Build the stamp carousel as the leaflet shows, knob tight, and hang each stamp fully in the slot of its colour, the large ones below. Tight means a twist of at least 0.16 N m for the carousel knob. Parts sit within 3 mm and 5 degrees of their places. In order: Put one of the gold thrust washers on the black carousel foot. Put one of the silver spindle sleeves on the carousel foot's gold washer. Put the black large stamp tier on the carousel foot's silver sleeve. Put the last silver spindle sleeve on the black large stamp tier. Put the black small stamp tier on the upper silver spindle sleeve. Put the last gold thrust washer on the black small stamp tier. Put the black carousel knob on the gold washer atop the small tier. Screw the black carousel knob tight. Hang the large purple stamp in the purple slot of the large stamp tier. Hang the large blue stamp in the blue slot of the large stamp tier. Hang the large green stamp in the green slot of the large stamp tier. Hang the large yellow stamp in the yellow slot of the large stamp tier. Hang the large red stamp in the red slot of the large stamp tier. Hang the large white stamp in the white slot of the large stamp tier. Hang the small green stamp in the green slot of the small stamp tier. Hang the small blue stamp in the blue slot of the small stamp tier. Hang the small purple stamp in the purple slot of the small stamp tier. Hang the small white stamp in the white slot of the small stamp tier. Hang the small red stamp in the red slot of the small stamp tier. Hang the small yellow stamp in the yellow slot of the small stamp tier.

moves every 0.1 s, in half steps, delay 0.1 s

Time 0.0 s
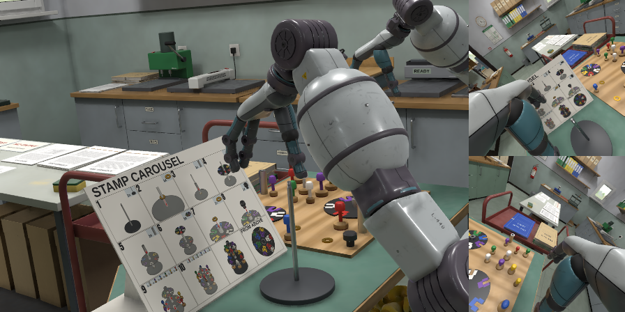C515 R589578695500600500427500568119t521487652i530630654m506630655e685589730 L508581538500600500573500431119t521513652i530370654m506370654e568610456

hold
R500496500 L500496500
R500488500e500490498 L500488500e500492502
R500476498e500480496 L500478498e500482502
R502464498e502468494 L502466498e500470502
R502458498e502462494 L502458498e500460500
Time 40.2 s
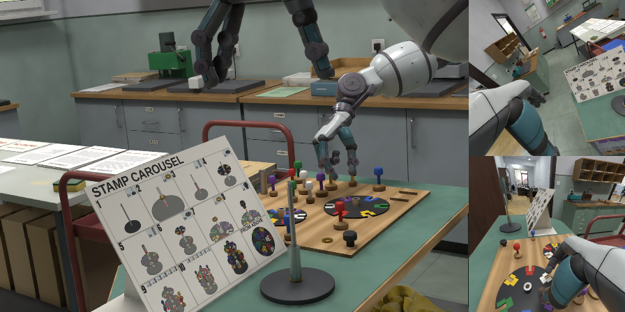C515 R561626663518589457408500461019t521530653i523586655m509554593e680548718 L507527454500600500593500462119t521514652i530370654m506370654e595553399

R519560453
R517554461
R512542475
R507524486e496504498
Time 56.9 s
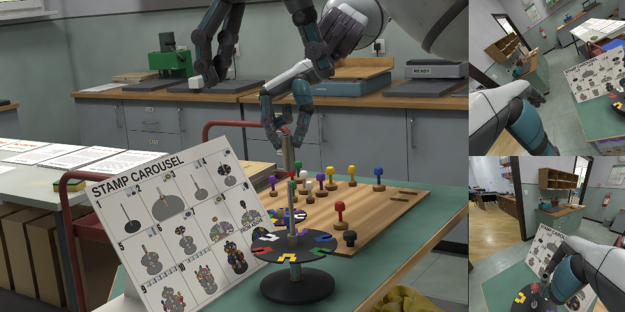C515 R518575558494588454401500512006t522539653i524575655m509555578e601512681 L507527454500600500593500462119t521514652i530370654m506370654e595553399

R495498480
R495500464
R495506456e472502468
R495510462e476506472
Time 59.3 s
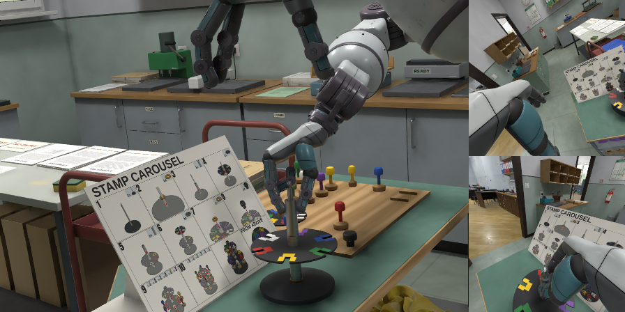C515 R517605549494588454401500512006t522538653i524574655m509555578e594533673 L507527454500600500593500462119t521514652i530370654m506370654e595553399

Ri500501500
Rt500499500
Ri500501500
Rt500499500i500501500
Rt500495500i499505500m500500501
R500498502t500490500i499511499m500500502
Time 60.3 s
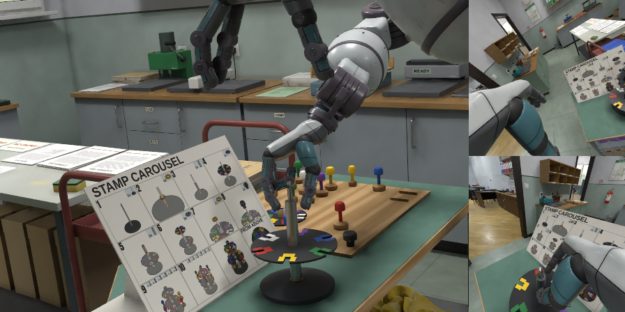C515 R517603553494589454401500512021t522528653i523586654m509553586e597532677 L507527454500600500593500462119t521514652i530370654m506370654e595553399

R510508619498506500500m500500503e573492573
R507524631498508500500m500501502e581502576
R506534637500510500500e583508570
R506538637500510498500e582510564
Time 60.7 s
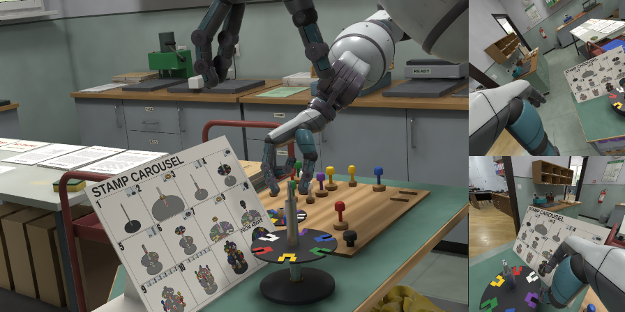C515 R519603576492588454401499516019t521530653i523586654m509554592e611529691 L507527454500600500593500462119t521514652i530370654m506370654e595553399

R504532637500510500500e582506558
R506538637500510500500e581506552
R506534637500512500500e579504546
R506536637500512498500e575502539
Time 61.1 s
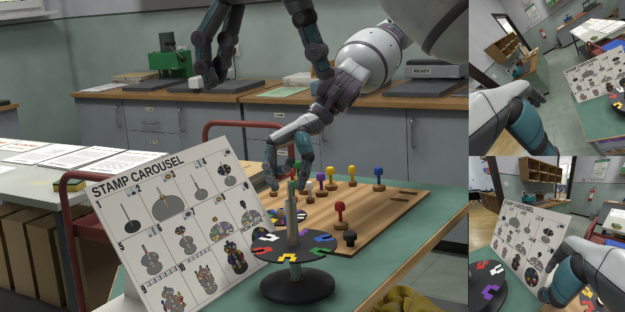C515 R520611604489588454403500523019t521530653i523586654m508554593e628531704 L507527454500600500593500462119t521514652i530370654m506370654e595554399

R506536637500510500500e570502533
R505536635500510500500e564502529
R504536637502510500500e562500526
R507536633502510500500e551500520
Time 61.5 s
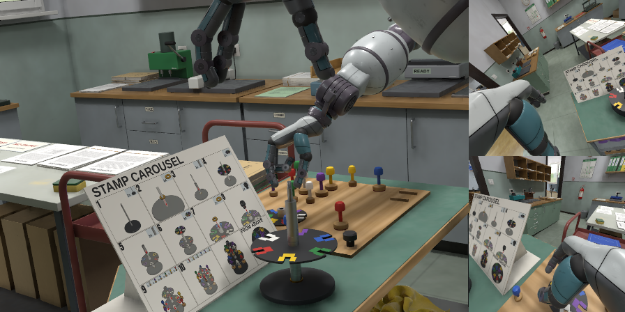C515 R521618632485588455405500531019t521530653i523586654m508554593e643531711 L507527454500600500593500462119t521514652i530370654m506370654e595553399

R506530617500510500500e541496515
R503524592500508500500
R500512552
R501504520
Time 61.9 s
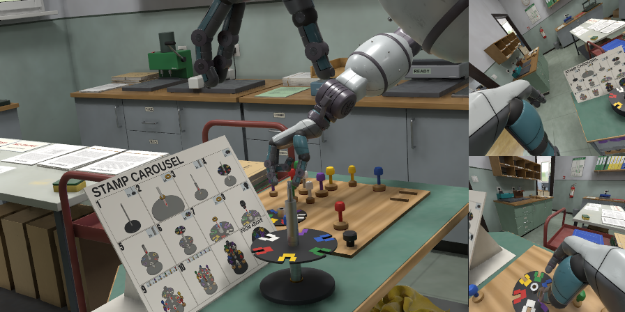C515 R522624656483588456407500537019t521530653i523586654m508554593e651531714 L507527454500600500593500462119t521514652i530370654m506370654e595553399

hold
hold
R500500498
hold
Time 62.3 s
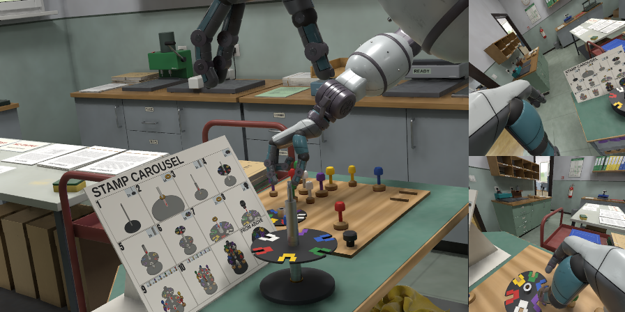C515 R522625659482588456407500537019t521531653i523586654m508554593e652531715 L507527454500600500593500462119t521514652i530370654m506370654e595553399

R497512490
R490532473
R485552457
R483562451500502500500
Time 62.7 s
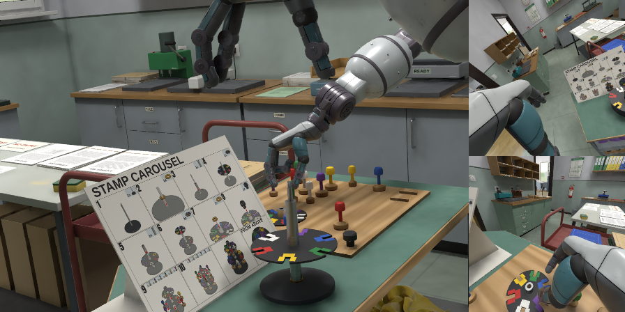C515 R521628656482588456407500537019t521531653i523586654m508554593e650533714 L507527454500600500593500462119t521514652i530370654m506370654e595553399

R485560455e467550482
R488550467e473538484
R491530481e485526491
R499516492e494518496
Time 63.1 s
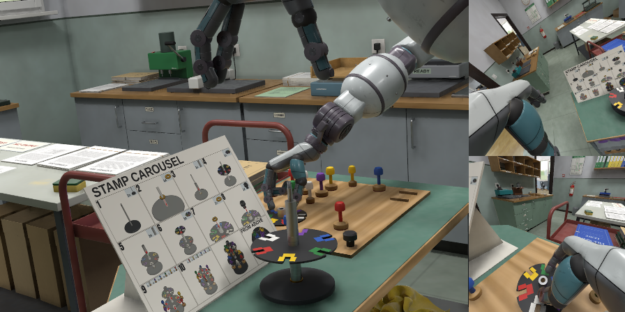C515 R518639647482588457407500537019t521531653i523586654m508554593e644543710 L507527454500600500593500462119t521514652i530370654m506370654e595553399

Re500506500
Rt500499500
hold
R500504500t500503500i500498500
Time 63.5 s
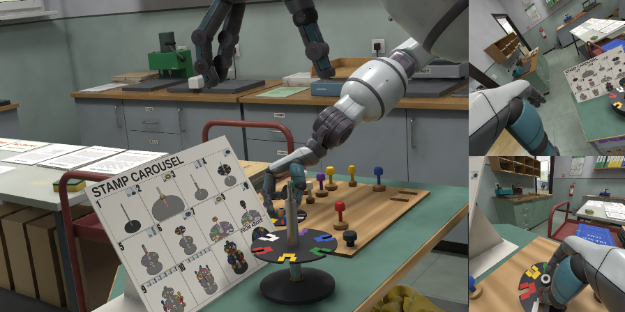C515 R518641646482588457407500538019t521531653i523586654m508554593e643544710 L507527454500600500593500462119t521514652i530370654m506370654e595553399

R498506500t500506500i500495500
R498508500t500510500i501492500
Rt499510500i501490500
Rt499501500i499500500
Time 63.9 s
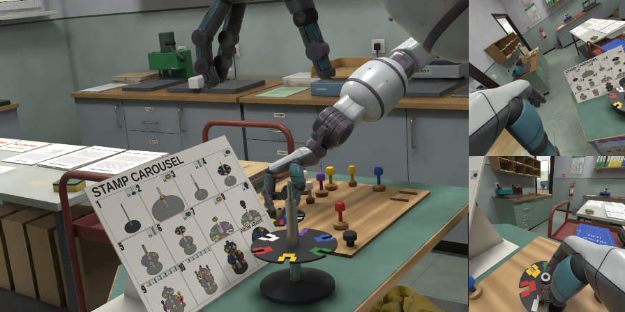C515 R518641646482588456407500538012t523536654i523582655m508554593e643544710 L507527454500600500593500462119t521514652i530370654m506370654e595553399

Rt499504498i500496498m500500498
Rt499508497i501492497m500499496
Rt499510496i502490497
R500488500t499510498i502490498m500500496
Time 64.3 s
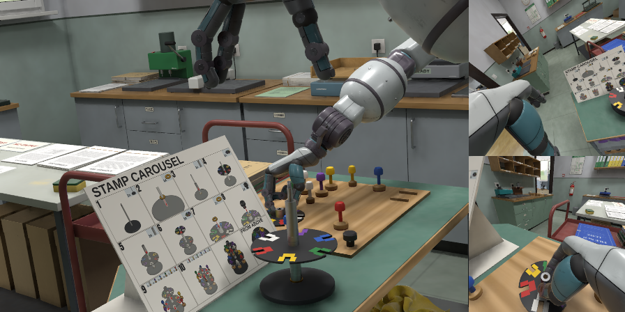C515 R517641646482588456407500538006t524540652i523579654m509554590e643544710 L507527454500600500593500462119t521514652i530370654m506370654e595553399

R502456500t498508498i501491498m500500496
R500418500t500506499i501493499m500500496
R500392500t501505499i500495499m500500496e511430511
R501386484500498500500t502506498i501493498m500500496e506424506
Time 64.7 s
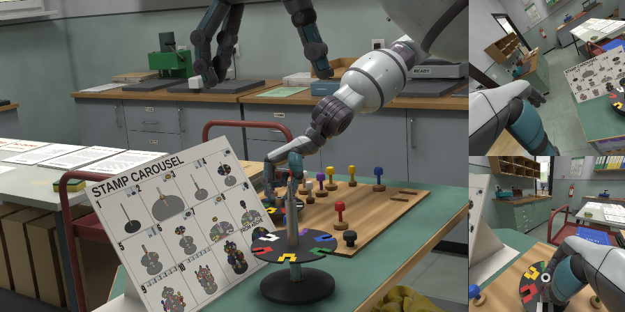C515 R517630647482588457407499538005t521541652i524578654m509554586e644540711 L507527454500600500593500462119t521514652i530370654m506370654e595553399

R499386458500496498500t502508498i501492498m500500496
R499402426500494498500m500500496
R497420396500490498500t502510498i501490498m500501497e463462485
R499430378500490500500m500501498e446466476
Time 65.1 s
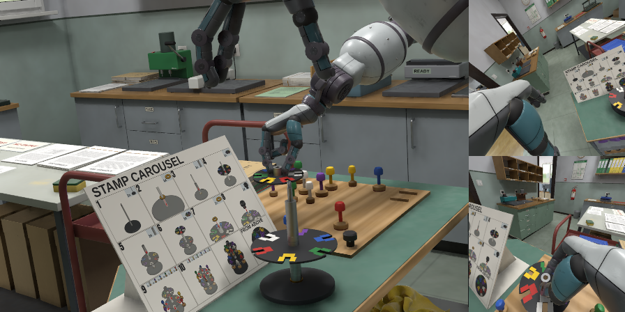C515 R518609636483588456407500536004t522541652i524578654m509554581e644528712 L507527454500600500593500462119t521514652i530370654m506370654e595553399

R497430371500490500500m500502498e440466472
R499432372500490500500t503511497i502488497m500501499e438470468
R499432372500488500500e433466461
R499438370500488498500e427466455
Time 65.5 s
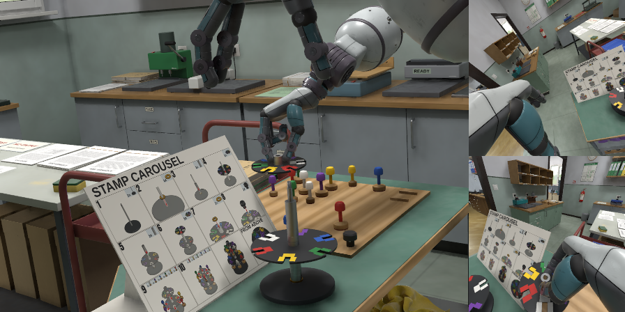C515 R517595610486588455404499529005t522541653i524578655m509556578e633521706 L507527454500600500593500462119t521514652i530370654m506370654e595553399

R499444368500488498500e423470448
R498452363498490500500e422476442
R498466360498490500500e418482434
R498480358500488500500e413490424
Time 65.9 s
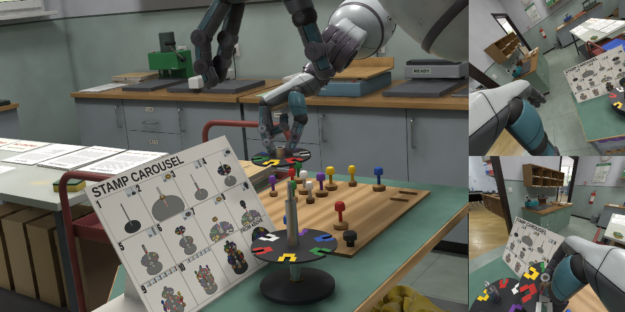C515 R517584583490588454402500521005t523541653i524578655m509556579e617515696 L507527454500600499593499462119t521514652i530370654m506370654e595553399

R498492358500488500500e414496418
R499506370500490500500e423510424
R499508394498492502500e439512434
R501510432
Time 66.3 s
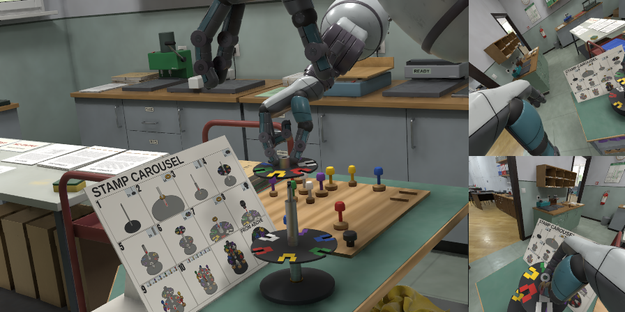C515 R517583555494589454401500514005t523541653i524577655m509556579e600514680 L507527454500600499593499462119t521514652i530370654m506370654e595553399

R500504470
R500500494500498500500
hold
hold
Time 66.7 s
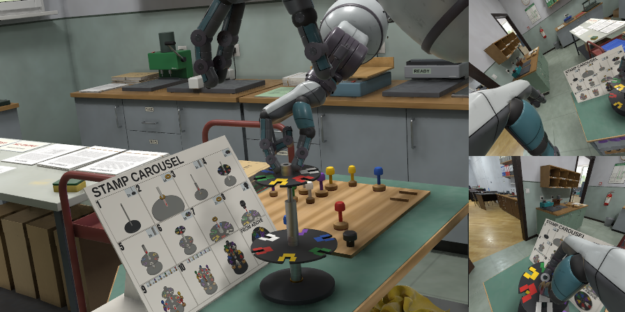C515 R517584549495588454401500512005t523541653i524577655m509556579e595515674 L507527454500600500593500462119t521514652i530370654m506370654e595553399

hold
R502508502496502502500t503511497
R506516504494502504500
R506524504
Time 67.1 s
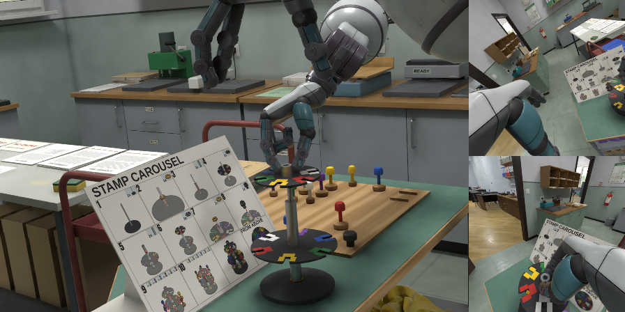C515 R517585549494588452401500512005t523541653i524577655m509556579e595516674 L507527454500600500593500462119t521514652i530370654m506370654e595553399

R502522502
R500524500
R500524498
R498524498e498512498
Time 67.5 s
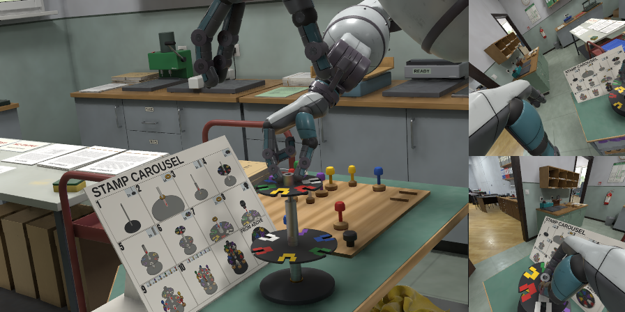C515 R517590549493587451401499512005t524541653i524577655m509556579e596522676 L507527454500600500593500462119t521514652i530370654m506370654e595553399

R500526500e498512498
R500526502e500516500
R500526502e500520500
R498514500e500512500
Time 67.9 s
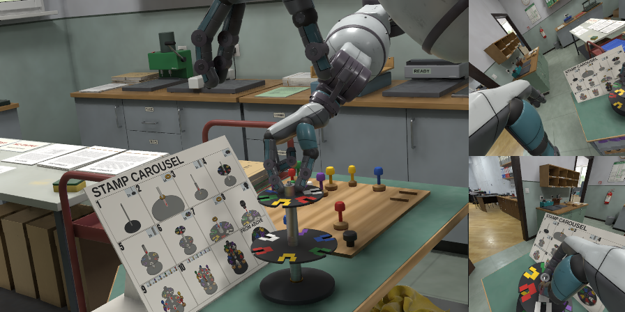C515 R518595549493587451401499512005t524541653i524577655m509556579e595525675 L507527454500600500593500462119t521514652i530370654m506370654e595553399

Re500504500
hold
hold
R500504500t501506499i500494499
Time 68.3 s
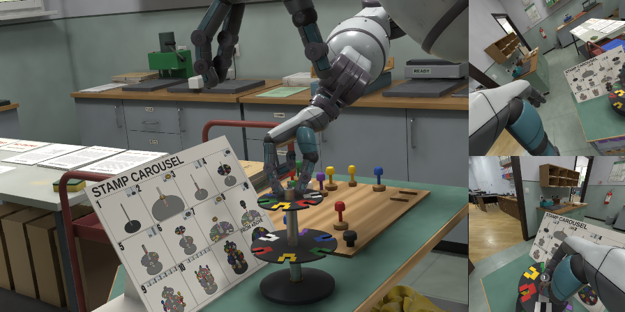C515 R517596549493587451401499512005t524541653i524577655m509556579e595526675 L507527454500600500593500462119t521514652i530370654m506370654e595553399

R500506500t500499500i500499500
Ri500501500
R500504500
Rt500499500i500501500
Ri500501500
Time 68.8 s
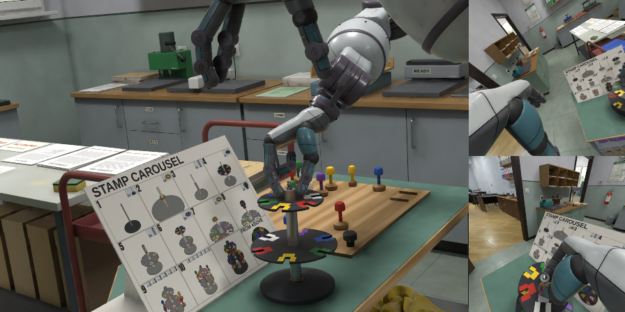C515 R517597549493587451401499512007t524539653i524579655m509556579e595527675 L507527454500600500593500462119t521514652i530370654m506370654e595553399

Rt499494500i499505500m500500501
R500502504t498490500i499509499m500500502
R502490522t497489500i499510499m500499509
R505478540t497490501i499508500m500500509e526478532
R506470553t498496500i500501500e535468541
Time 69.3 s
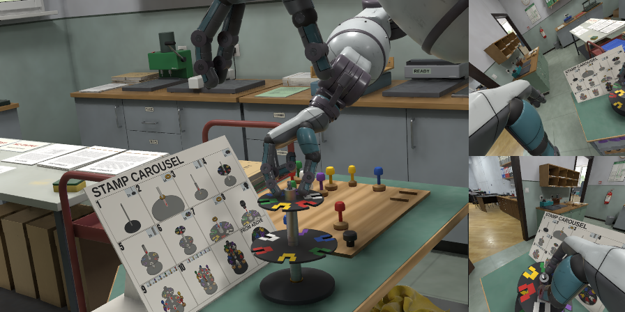C515 R518597551493587451401499512019t523532653i523586654m509555581e596526676 L507527454500600500593500462119t521514652i530370654m506370654e595553399

R508470553t499501500i500498500m500499506e535470539
R506480534t500503500i500497500m500500503e524480526
R501494512m500500503
Rm500500502
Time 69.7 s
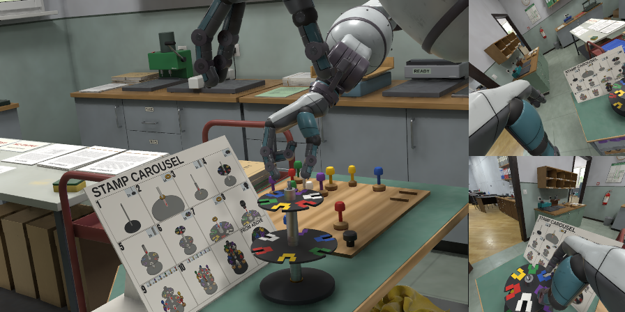C515 R519591561492587451401499513021t521529653i523587654m509554591e603521683 L507527454500600500593500462119t521514652i530370654m506370654e595553399

hold
hold
hold
hold
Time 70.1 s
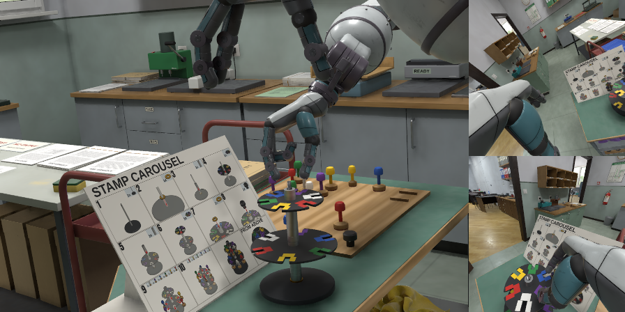C515 R519591560493587451401499513020t521530653i522587654m509554592e603521683 L507527454500600500593500462119t521514652i530370654m506370654e595553399

R500500502
hold
R500500500
hold
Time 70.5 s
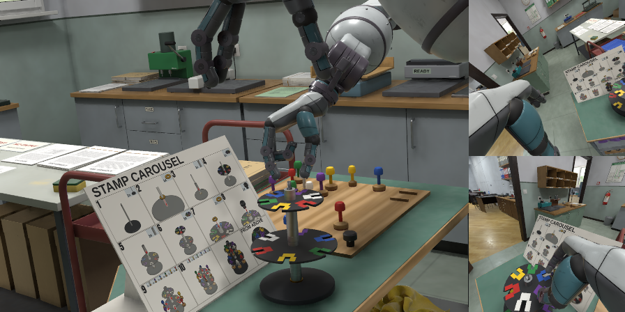C515 R519591561493587451401499513020t521530653i522587654m509554592e603521683 L507527454500600500593500462119t521514652i530370654m506370654e595553399

hold
Rt500499500i500501501
Rt500490502i499511502
Rt500474502i499525502
Rt500467500i499537498
Rt500467497
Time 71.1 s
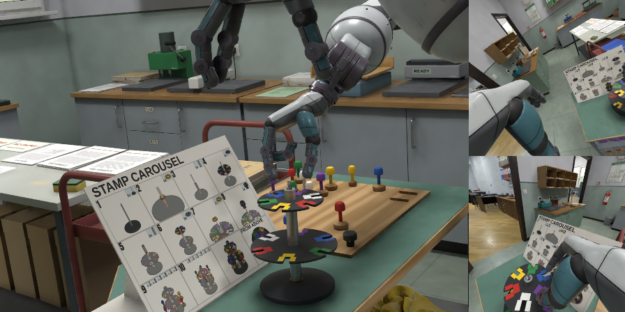C515 R519591561493587451401499513035t521520655i522598657m509554592e603521683 L507527454500600500593500462119t521514652i530370654m506370654e595553399

Ri500519496
Rt500488497
hold
hold
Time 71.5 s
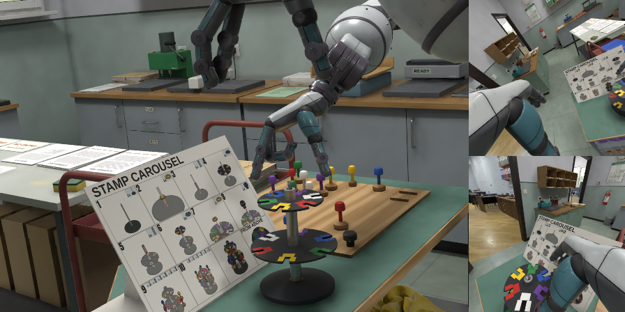C515 R519591561493587451401499513083t521488652i521629653m509554592e603521683 L507527454500600500593500462119t521514652i530370654m506370654e595553399

R507510515502496500500t500507502i500498501
R514524533504494500500t500511502i500495502
R522540556508492501500t500513501i500492502e534502532
R527550568510490499500t500512500i500490501e540498537
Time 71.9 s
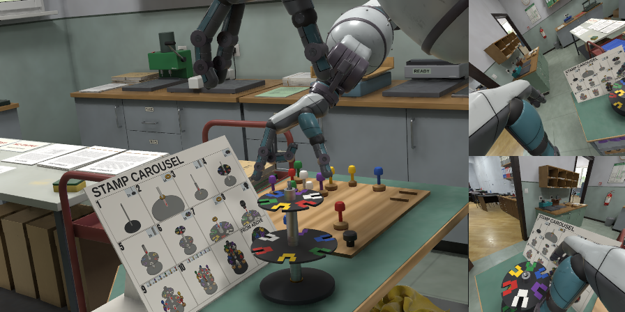C515 R520593563494588452401499510079t521492653i521628653m509554592e605522686 L507527454500600500593500462119t521514652i530370654m506370654e595553399

R531552576512488499500t500510500i500490501e545496539
R533556578514488499500t500510500i500490500e545500539
R531556578514488499500t500509499i500490500e545498537
R531558576514488499500t501511493i500490500e544498535
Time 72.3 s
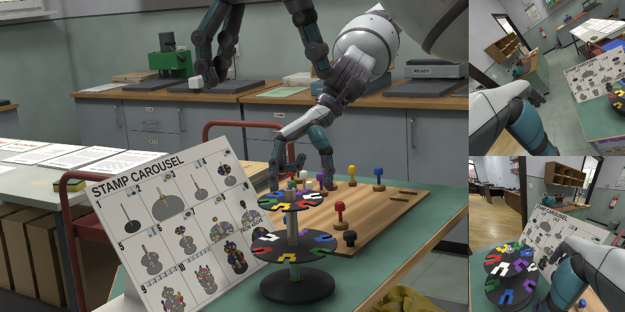C515 R526604579497591460400498503058t521506653i521615655m509554592e614521693 L507527454500600500593500462119t521514652i530370654m506370654e595553399

R531556578512488499500t502512485i500490495e544496531
R533556578514488499500t502511483i501490490e542496529
R531554578514488499500t502506486i502490484e538492525
R531554572512488499500t501506493i503491485
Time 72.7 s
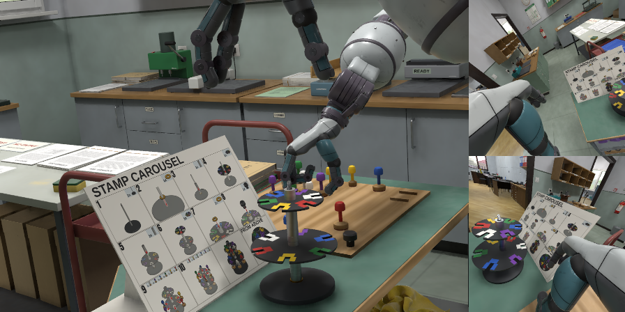C515 R533616595500595468400498494036t523521640i522600650m509554592e623522700 L507527454500600500593500462119t521514652i530370654m506370654e595553399

R524544560510490499500t500506497i502491490
R519532543508492499500t500503499i500501502
R508516523t500504499i499500504m500500498
Rt500498500i500498498m500500501
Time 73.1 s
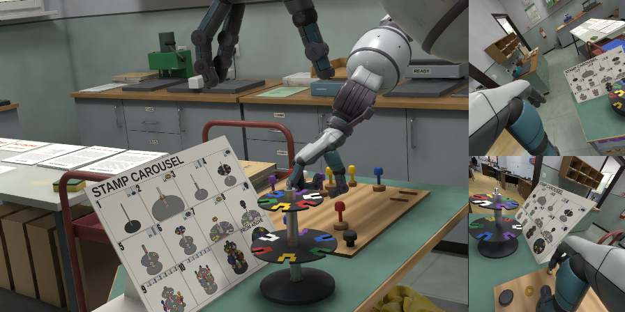C515 R538625608503597475401499486024t524528633i524590637m509554592e629522704 L507527454500600500593500462119t521514652i530370654m506370654e595553399

R500502500t500501500i501498495m500500501
Ri501499496
Rt500502500i500498499
Rt500501500m500500499
